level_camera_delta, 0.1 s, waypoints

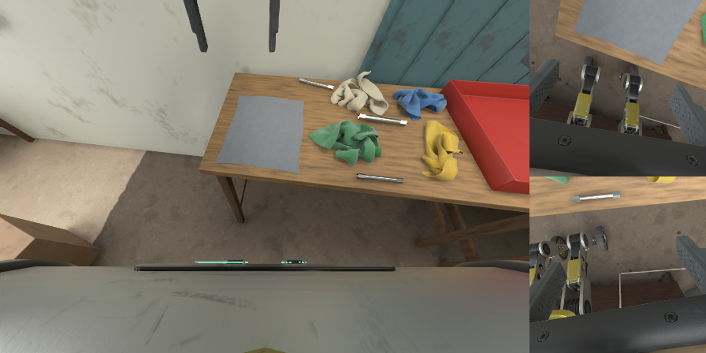R 397 114 235, 0 100 0, 100 0 0, 110. L -48 151 356, 0 100 0, 100 0 0, 110. Base. Head 0 60. Camera 1266, 0 87 50, 100 0 0

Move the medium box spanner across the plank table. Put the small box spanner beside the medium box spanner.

R500498497501500500500 L500498497500500500500 B502500490 E498496
